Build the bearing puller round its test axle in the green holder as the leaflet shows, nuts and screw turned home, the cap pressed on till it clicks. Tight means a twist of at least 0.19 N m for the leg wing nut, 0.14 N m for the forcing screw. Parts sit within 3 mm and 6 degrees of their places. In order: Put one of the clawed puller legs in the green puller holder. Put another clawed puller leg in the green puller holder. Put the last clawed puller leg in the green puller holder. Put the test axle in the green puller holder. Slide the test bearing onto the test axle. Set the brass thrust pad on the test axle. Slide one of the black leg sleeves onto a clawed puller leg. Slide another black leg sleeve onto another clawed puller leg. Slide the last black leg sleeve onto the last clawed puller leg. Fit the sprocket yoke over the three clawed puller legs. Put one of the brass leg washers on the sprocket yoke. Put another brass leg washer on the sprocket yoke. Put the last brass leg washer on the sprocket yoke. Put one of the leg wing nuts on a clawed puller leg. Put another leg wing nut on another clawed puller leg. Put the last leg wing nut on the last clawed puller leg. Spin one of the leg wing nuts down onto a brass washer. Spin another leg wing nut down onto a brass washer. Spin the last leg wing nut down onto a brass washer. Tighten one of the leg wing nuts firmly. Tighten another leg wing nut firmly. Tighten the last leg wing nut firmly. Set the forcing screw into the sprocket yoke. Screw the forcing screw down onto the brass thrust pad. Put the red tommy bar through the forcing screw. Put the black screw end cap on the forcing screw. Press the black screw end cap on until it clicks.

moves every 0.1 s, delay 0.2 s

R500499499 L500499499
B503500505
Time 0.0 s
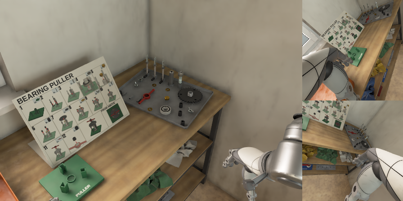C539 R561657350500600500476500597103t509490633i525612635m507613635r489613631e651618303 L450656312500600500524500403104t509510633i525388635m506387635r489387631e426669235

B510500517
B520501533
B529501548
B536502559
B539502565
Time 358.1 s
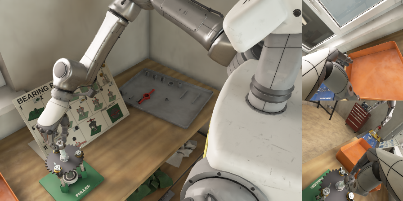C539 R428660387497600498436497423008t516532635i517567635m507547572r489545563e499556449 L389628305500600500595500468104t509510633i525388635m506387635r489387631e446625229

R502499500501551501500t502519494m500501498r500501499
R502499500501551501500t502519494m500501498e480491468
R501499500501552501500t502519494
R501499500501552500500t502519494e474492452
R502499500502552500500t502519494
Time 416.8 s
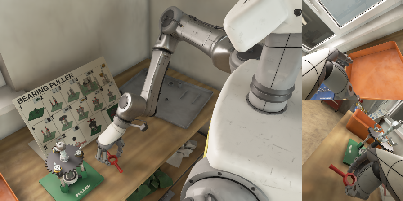C539 R464702405500600500419500441031t514524634i526571636m506572635r489547561e525598476 L389628305500600500595500468104t509510633i525388635m506387635r489387631e446625229

R501495500500501500500t501512498
R501488500500502500500t500512498
R500479499500507500500t500512498
R499471498500513500500t500512498e499481501
R496467497500517500500t500512498e497478499 Le499501502
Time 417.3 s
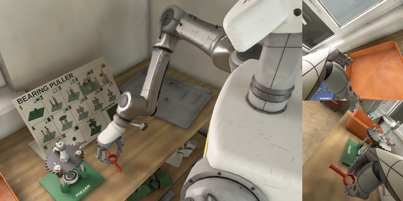C539 R464699405500600500417500444031t514524634i526571636m506572635r489547561e525594477 L389628305500600500595500468104t509510633i525388635m506387635r489387631e446625229

R494466496500518500500t500512498e493479495
R491467495501518500500t500512498e490480494
R488469494501518500500t500512498e486480492
R485470492500519500500t500512497m501496498e481480488
R483471490500519500500t500512497
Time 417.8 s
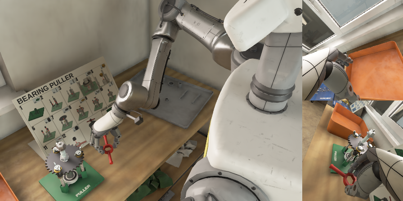C539 R460681403500600500404500473031t514524634i526571636m506572635r489547561e522583475 L389628305500600500595500468104t509510633i525388635m506387635r489387631e446625229

R481472489501518500500t500512498
R480474489501518500500t499512498m500496499
R479474488501518501500t499511498
R479474488501518501500t499511498e474481476
R479474489500519500500t499511497e475479474
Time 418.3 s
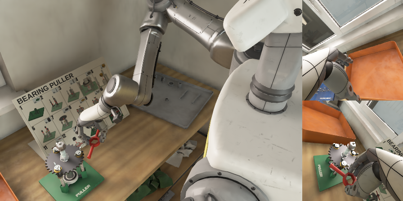C539 R450666398500600500400500508030t514525634i526571636m507571634r489547561e510574466 L389628305500600499595500468104t509510633i525388635m506387635r489387631e446625229

R479474489500519500500t499511497e476481472
R479475488501518500500t499511497e477483472
R478475488501518500500t499511498e478483470
R476480489501518501500t499511498e478487469
R476489488500518501500t499511498e477495469
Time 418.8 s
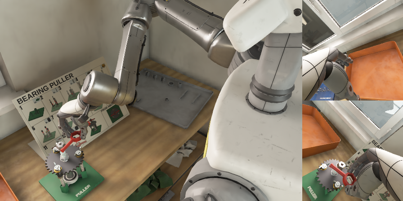C539 R438653391501600500409501542030t514525634i526571636m507571635r489547561e498563451 L389628305500600499595500468104t509510633i525388635m506387635r489387631e446625229

R482500490500515500500t499511498e479503473
R491509494501511500500t499511498
R498511499501507501500t499511498
R501505501500503501500t499511498
Rt499511498
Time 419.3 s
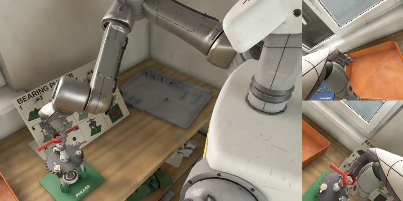C539 R428652386501600500424500565030t514525634i526571636m507571635r489547561e489564440 L389628305500600500595500468104t509510633i525388635m506387635r489387631e446625229

Rt498511498
Rt498511498
R501500500500498501500t498511497
R502502501499496501500t498511497
R502504502498495501500t498511498
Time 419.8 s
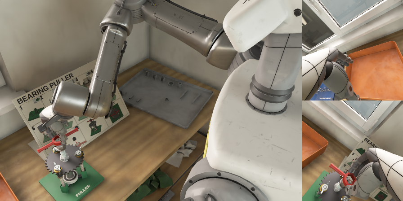C539 R428653387500600500425500566030t514525634i526571636m507571635r489547561e489565440 L389628305500600500595500468104t509510633i525388635m506387635r489387631e446625229

R502504503498495501500t498511498
R502504502499495501500t498511498
R502504501499495501500t498511498
R502504500498496501500t498511498
R502504501t498511498
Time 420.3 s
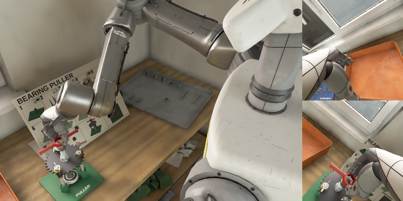C539 R428656387499600498419500559030t514525634i526571636m507571635r489547561e491567444 L389628305500600500595500468104t509510633i525388635m506387635r489387631e446625229

R501504501t498511498
R501504501t498511498
R502504500t498511498
R502504500t498511498
R502504500t498511497m500498499
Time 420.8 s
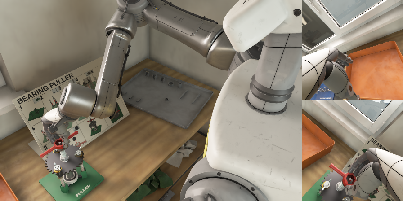C539 R428659387498600496418501557030t514525634i526571636m507571635r489547561e491570445 L389628305500600500595500468104t509510633i525388635m506387635r489387631e446625229

R502504500t497511497
R501503500t497511497
Rt497511498
Rt497511498
Rt497511498
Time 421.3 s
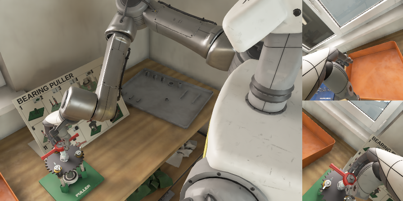C539 R428661387498600496418500557030t514525634i526571636m507571634r489547561e490572445 L389628305500600500595500468104t509510633i525388635m506387635r489387631e446625229

Rt497511498
Rt498506499i500496499m500499500
Rt500501500i500500501m500500501
R502499500t500499500i500501500m500501500
hold
R501496501t500499500i500501499m500501499e500496499
R501489501t500499500m500501500e501491498
R502484500t499495500i500505500m500505500e502489499
R502483500t499494500i499510500m500508501r500498505e503488500
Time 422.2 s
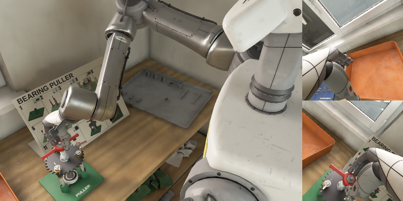C539 R428659387498600496418500557033t514523634i526573636m507573634r489547561e491569445 L389628305500600500595499468104t509510633i525388635m506387635r489387631e446625229

R502486501t499496500r500497507e502491499
R502493501t500499500r500497507e501497500
Rt500501500i500501500m500502500r500499505
Rr500500504
hold
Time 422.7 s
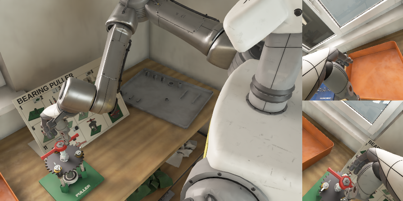C539 R428654387498600496418501557047t513518634i525583636m507581635r489543569e492566445 L389628305500600500595500468104t509510633i525388635m506387635r489387631e446625229

Ri500501500m500499500
Rt499493501i499509501m499491496
Rt497483501i495519501m499473478
Rt497478500i494521500m500467456
Rt497479498i494517498m500477457
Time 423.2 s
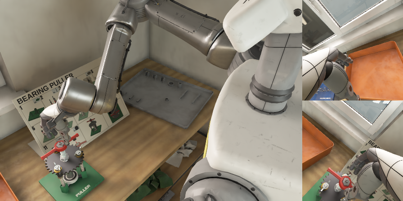C539 R428654387498600496418501557053t512512635i524593637m506569628r489544571e492565445 L389628305500600500595500468104t509510633i525388635m506387635r489387631e446625229

Rt498486498i498511498m500494472
Ri497506498m501499488
Rm501500494
hold
R506499505t500503500i499497500
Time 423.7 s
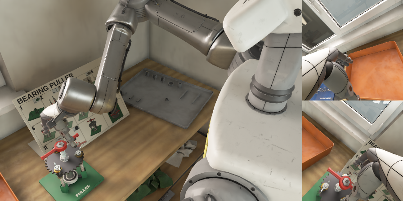C539 R428654387498600496418501557072t509490633i517610635m507547582r489544571e492565445 L389628305500600500595500468104t509510633i525388635m506387635r489387631e446625229

R514498513t501507501i500494500
R523497524501497500500t502509501i500492500 L502498501
R531498533502492499500t502510500i500493499e530495532
R536498539502488498500t502510500i500493499e540494537
R538499540502486498500t502510500i500492500e546495538
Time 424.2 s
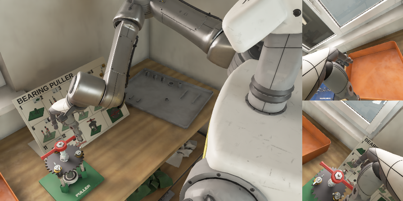C539 R437653397498600498415500552057t510500634i516600636m507547580r489544571e501564455 L389628305500600500595500468104t509510633i525388635m506387635r489387631e446625229

R538501540503486499500t502510500i500490500e550500538
R538504541503486499500t502511500i500489500e553502534
R537506541503486498500t502510500i500489500
R536507541502486498500t502510500i500489500
R536508541502486499500t501508500i500489500
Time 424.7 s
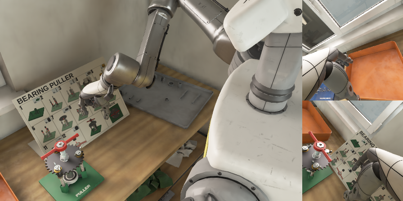C539 R457655419501600504404500527033t513516634i516584635m507547580r489544571e529564475 L389628305500600500595500468104t509510633i525388635m506387635r489387631e446625229

R536509541503486499500t501507500i500495500e561503517
R536510542503486499500t501507500i500495500e560501511
R534511542503486500500t499501500i500495499m500500499e558501506
R532512543503486500500t500498500i500499500m499500500
R531514543503486500500t500501500i500499500
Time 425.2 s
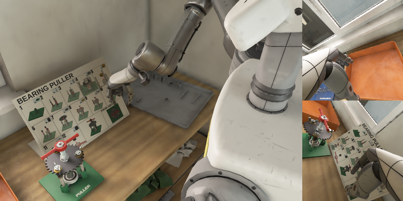C539 R476660442500600510400500500017t515527634i517573635m507547580r489544571e564566483 L389628305500600500595500468104t509510633i525388635m506387635r489387631e446625229

R529515544502486500500t500502500e543506498
R526516545502486500500t500507499i500494499m500500499r500500499e534505497
R523518546503486501500t500502500i499500500m501500500r500499500e521502497
R521520546503486501500t500502500i500498500
R514521546503486501500t500499501i500503501m500500501r500500501
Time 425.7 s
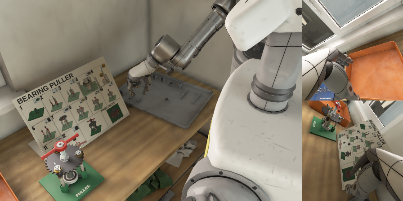C539 R490669468495599514404500473012t515529634i517570635m507547579r489544571e586568482 L389628305500600500595500468104t509510633i525388635m506387635r489387631e446625229

R506522547503486501500
R495523547503486501500
R484523544503486502500e462519509
R476522540503486502500e462530509
R471521536503486501500e460534507
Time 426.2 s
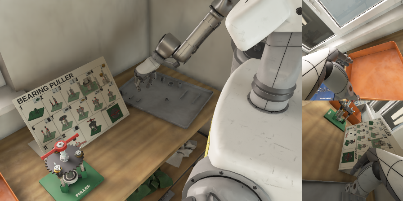C539 R490682494488598517415499447015t515528635i517573636m507547580r489543572e576571484 L389628305500600499595500468104t509510633i525388635m506387635r489387631e446625229

R466520533503490501500
R462519531502496501500
R461517529501499501500e455537497
R464515526e459540494
R471512521e466534491
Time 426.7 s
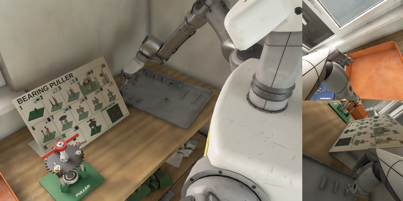C539 R471693512484597517425499434015t515528635i517573636m507547580r489543572e552590485 L389628306500600499595500468104t509510633i525388635m506387635r489387631e446625229

R479508515e472526491
R487504509
hold
hold
R501498500
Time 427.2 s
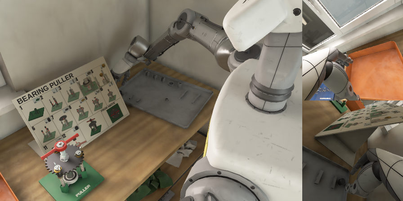C539 R460698519484597517424499435015t515529635i517573636m507547580r489543572e540602482 L389628305500600499595500468104t509510633i525388635m506387635r489387631e446625229

hold
hold
R501506499
R501513499
R501517499501500500500
R501518499
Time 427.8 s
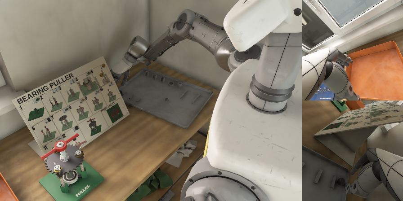C539 R460700520484597518424500435015t515529635i517573636m507547580r489543572e540604482 L389628305500600499595500468104t509510633i525388635m506387635r489387631e446625229

R501514499
R501510498
R501504499
hold
hold
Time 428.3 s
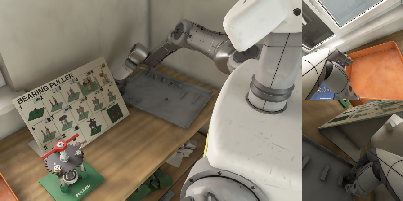C539 R460708520484597518424500435015t515529635i517573636m507547580r489543572e538611480 L389628305500600499595500468104t509510633i525388635m506387635r489387631e446625229

Ri499500499
Rt501503500i500497500
Rt501506500i500494500
Rt501506500i500495500
Rt501505500i500493500
R501499499t501505500i501494500
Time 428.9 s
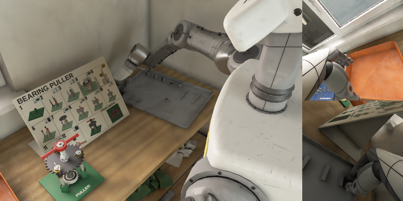C539 R460708520484597519424500435008t516533635i517569636m507547580r489543572e538611480 L389628305500600499595500468104t509510633i525388635m506387635r489387631e446625229

Rt500503499i500497499
Rt500506498i501494498m500500497r500500497
hold
Rt501508498i501492498m500500496r500500497
Rt501508498m500500497r500500497
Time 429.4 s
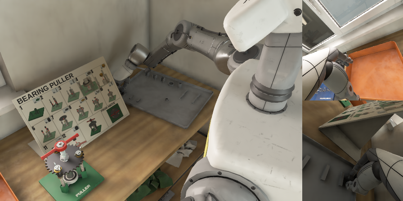C539 R460708520484597519424500435006t516535634i517567636m507547578r489544569e538611480 L389628305500600499595500468104t509510633i525388635m506387635r489387631e446625229

R501497499
R501496499t500507498m500500497r500500497
R501494499
R502493498m500500497r500501498
hold
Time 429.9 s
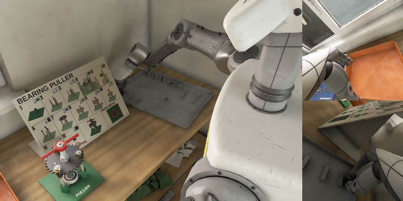C539 R460707520484597519424500435006t516535634i517566636m507547574r489544565e538610480 L389628305500600499595500468104t509510633i525388635m506387635r489387631e446625229

hold
R500499499
hold
hold
R501500499
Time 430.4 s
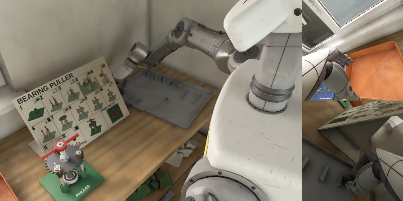C539 R460706520484597519424500435006t516535634i517566636m507547572r489545564e539609481 L389628305500600499595500468104t509510633i525388635m506387635r489387631e446625229

R501503499
R501504499
R501503499
hold
hold
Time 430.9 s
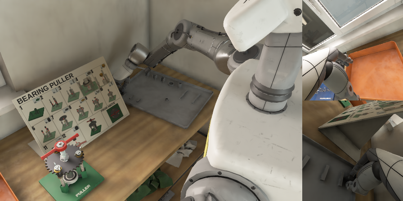C539 R460708520484597519424500435006t516535634i517566636m507547572r489545564e538611480 L389628305500600499595500468104t509510633i525388635m506387635r489387631e446625229

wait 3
R502499498
hold
R501498498
hold
R501499499
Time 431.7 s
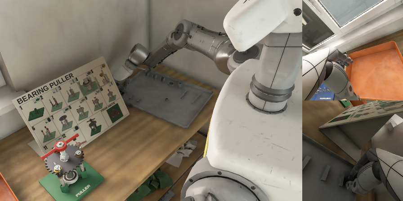C539 R460708520484597519424500435006t516535634i517566636m507547572r489545564e538611480 L389628305500600499595500468104t509510633i525388635m506387635r489387631e446625229

Rt500506499i501494499
Rt500502500i500498500
Rt500499500i500501500
hold
Ri500501499
Rt500499500i500501500
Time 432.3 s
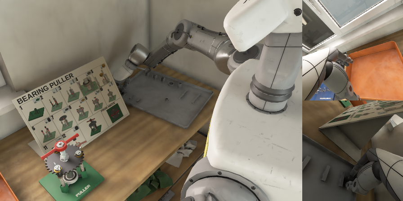C539 R460708519484597519424500435007t516533635i517567636m507547572r489545564e538611480 L389628305500600499595500468104t509510633i525388635m506387635r489387631e446625229

Rt499497500i499504500
Ri499504500
Ri499504500
Rt500500499m500500502r500500502
Rt500501500i500499500m500501504r500499504
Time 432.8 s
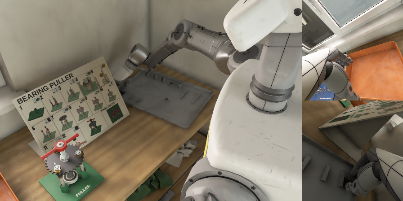C539 R460708519484597519424500435012t515530635i516571636m507547572r489545564e538611480 L389628305500600499595500468104t509510633i525388635m506387635r489387631e446625229

R502498498t500501500r500499504
R502497497m500500502
Rm500500502r500500501
Rm500499503r500500502
Rm500500502r500500502
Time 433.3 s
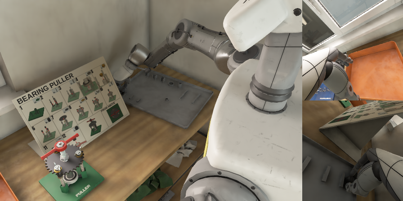C539 R461708519484597519424500435012t515531634i516571636m507548576r489544568e539610481 L389628305500600499595500468104t509510633i525388635m506387635r489387631e446625229

Rm499500502r500500502
Rt500502500i500497500m499500502
R502499499t501506500i501494500r500500501
R502500499i501493500
Rt501505500i501493500
Rt500503498i500495498
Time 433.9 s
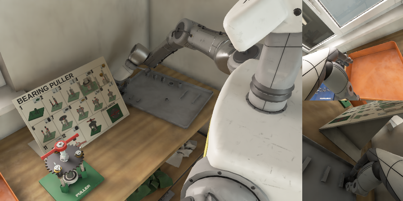C539 R461708519484597519424500435007t516534635i517568636m506547580r489544571e539610481 L389628305500600499595500468104t509510633i525388635m506387635r489387631e446625229

Rt501506498i501494497m500500497r500500497
Rt501506498
Rm500500496r500500497
Rm500500497r500500497
R501498499i500495499m500500497
